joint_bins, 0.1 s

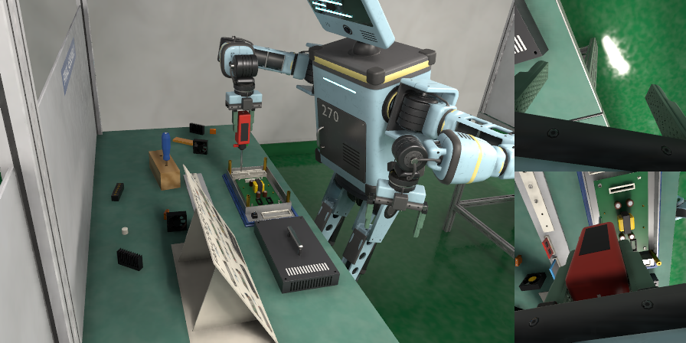R joints 111 36 -88 113 100 -94 -3, 397 -130 255, -1 0 -100, -99 16 1, 42. L joints 109 102 -96 133 89 -91 79, 262 451 184, 1 1 -100, -74 68 0, 110. Torso joints 499. Base. Camera 1036 1076 806, -45 -76 -46, -88 48 6

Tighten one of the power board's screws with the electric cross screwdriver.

128 116 127 130 128 130 144 74 128 128 128 128 128 128 128 255 128 128 128 128
